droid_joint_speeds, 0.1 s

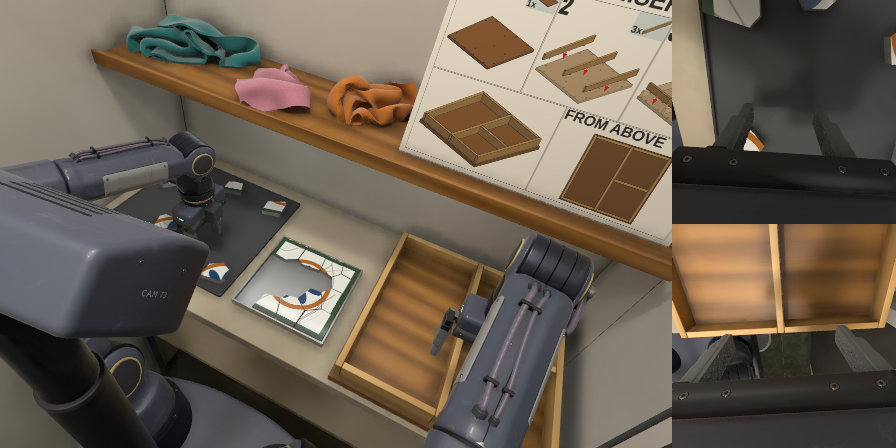R joints 1 -14 -2 86 -21 105 -9, 278 -362 173, 0 0 -100, 0 -100 0, 110. L joints 6 5 21 102 -21 80 109, 378 216 43, 0 -1 -100, 100 0 0, 65. Torso joints 304. Base. Camera -87 -225 717, 68 21 -70, 41 -91 12

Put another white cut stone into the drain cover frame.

[0.00, 0.00, 0.00, 0.00, 0.00, 0.00, 0.00, 0.00, 0.34, -0.43, -0.35, 0.19, 0.09, -0.03, -0.74, 0.41, 0.000, 0.000, 0.000, 0.00]
